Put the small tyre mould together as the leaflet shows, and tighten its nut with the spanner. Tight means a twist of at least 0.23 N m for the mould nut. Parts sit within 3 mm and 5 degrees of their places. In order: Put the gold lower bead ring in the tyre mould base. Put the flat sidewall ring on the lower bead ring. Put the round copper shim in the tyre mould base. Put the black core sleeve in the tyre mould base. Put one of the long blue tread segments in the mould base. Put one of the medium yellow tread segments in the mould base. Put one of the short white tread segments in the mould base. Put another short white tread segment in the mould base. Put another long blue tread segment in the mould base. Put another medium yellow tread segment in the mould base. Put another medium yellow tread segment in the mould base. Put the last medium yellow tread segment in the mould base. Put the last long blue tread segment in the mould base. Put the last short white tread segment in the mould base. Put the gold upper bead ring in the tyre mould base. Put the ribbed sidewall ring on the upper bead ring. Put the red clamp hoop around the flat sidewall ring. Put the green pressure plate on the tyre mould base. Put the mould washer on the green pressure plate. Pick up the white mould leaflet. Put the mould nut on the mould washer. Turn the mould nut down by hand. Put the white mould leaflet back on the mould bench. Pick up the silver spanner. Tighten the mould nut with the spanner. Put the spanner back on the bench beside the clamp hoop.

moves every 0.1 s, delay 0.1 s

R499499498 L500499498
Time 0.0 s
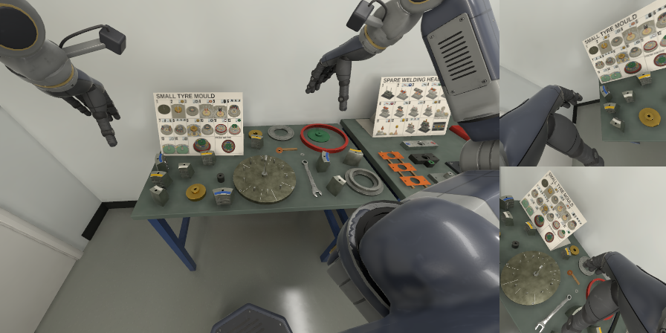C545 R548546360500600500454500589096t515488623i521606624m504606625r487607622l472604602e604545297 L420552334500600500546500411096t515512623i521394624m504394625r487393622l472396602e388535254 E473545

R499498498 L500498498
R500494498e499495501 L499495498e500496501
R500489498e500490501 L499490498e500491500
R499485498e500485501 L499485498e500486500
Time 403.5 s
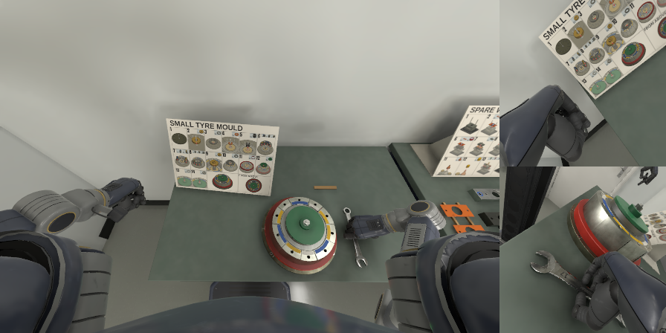C556 R596674286494600500400494498009t517529606i518562609m506544570r490541562l479540557e581622231 L412629304500600500483500401000t521456581i517454624m506456574r490460566l478461560e376539217 E500556

Rt499492500m500500502r500500502
Rt499493500m500500503l500500502
Rr500500502
Rt500498500
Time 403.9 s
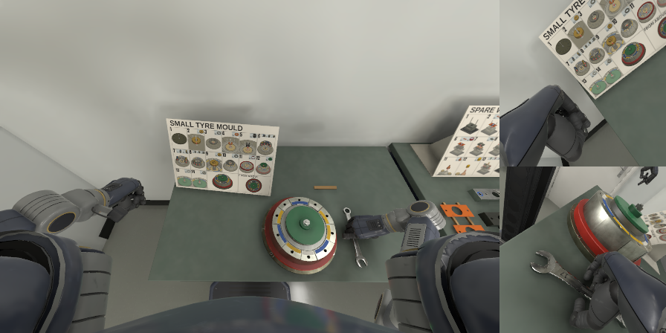C556 R596674286494600500400494498021t516521606i517571608m506543573r490541564l478540558e581622231 L412629304500600500483500401000t521456581i517454624m506456574r490460566l478461560e376539217 E500556

Rm500500501r500499501l501499501
Rr500499501
Rt501500501
R500499500
R500492501t501501501
R499482504t500501500
R498473509500503500500t500503499
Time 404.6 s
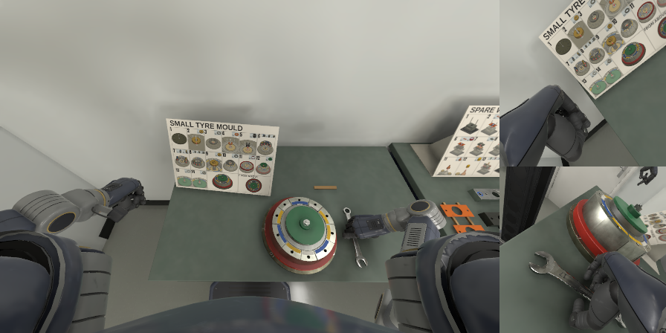C556 R596672286494600500400494498022t517520607i517571608m506543574r490540566l479539560e581622231 L412629304500600500483500401000t521456581i517454624m506456574r490460566l478461560e376539217 E500556

R496468513500508499500
R494464519500512499500e505498505
R493459526500515499500e509496508
R493455530500517498500e511496512
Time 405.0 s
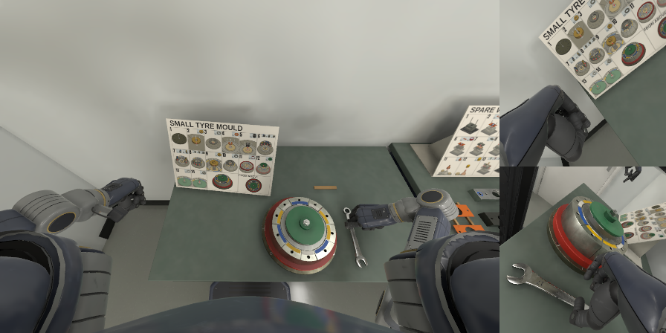C556 R595659292495600500400495509019t517523606i517571608m506543574r490540566l479539560e583622233 L412629304500600500483500401000t521456581i517454624m506456574r490460566l478461560e376539217 E500556

R492454532500518498500e513495515
R492455532500518499500e520490513
R492456532500518499500e528482508
R493463528500516499500e527481507
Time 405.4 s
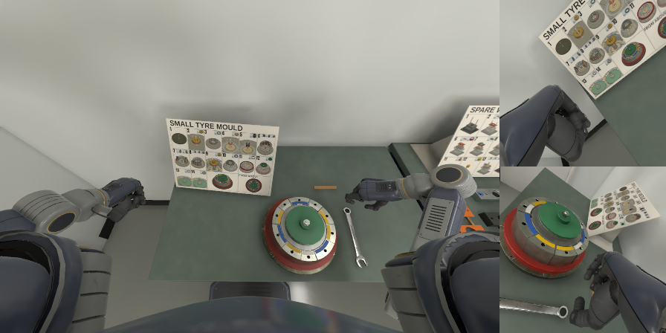C556 R591638307498600500406498535019t517523606i517571608m506543574r490540566l479539560e590618239 L412629304500600500483500401000t521456581i517454624m506456574r490460566l478461560e376539217 E500556

R494474522500512499500e518487510
R496485514500507500500e509494509
R498494506e503498504
hold
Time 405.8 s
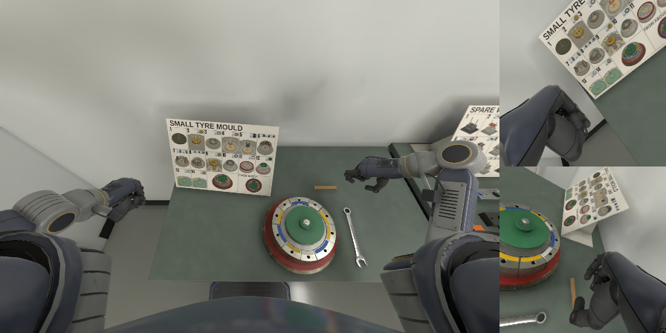C556 R589626317500600499414500551019t517523606i517571608m506543574r490540566l479539560e599612243 L412629304500600500483500401000t521456581i517454624m506456574r490460566l478461560e376539217 E500556

hold
hold
hold
hold
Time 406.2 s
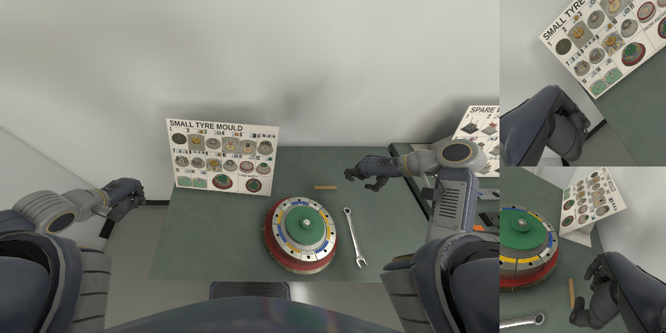C556 R588626317500600500414500552019t517523606i517571608m506543574r490540566l479539560e599612243 L412629304500600500483500401000t521456581i517454624m506456574r490460566l478461560e376539217 E500556

R500500498
R500500498
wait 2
Lt500499502i499495502m500500501
Lt499500514i498481504m500499511r500501505l500501501
Lt497516536i500467504m499491531r499499525l501503514
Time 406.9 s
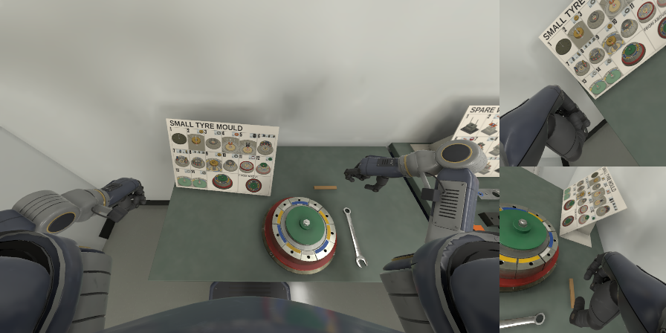C556 R588626317500600500414500552019t517523606i517571608m506543574r490540566l479539560e598612243 L412629304500600500483500401000t521456582i517450625m506456575r490460566l478461560e376539217 E500556

Lt495545540i503453500m498462546r497473550l499490538
Lt496554525i504460496m498441536r497445548l494456545
Lt498538506i504476495m499450516r498438525l494435525
Lt499517498m500476501r500466505l497453505
